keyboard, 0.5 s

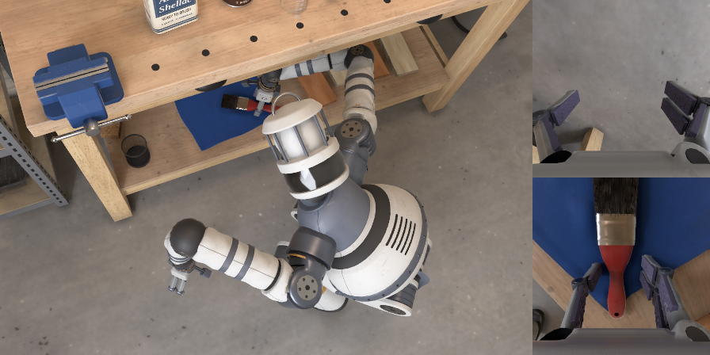R 106 1643 932, -14 99 5, 14 -3 99, 62. L -119 1684 333, 0 100 0, -39 0 -92, 120. Camera 1664, 7 93 37, 100 -8 0

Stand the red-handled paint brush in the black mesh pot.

R> d7 w1 x1
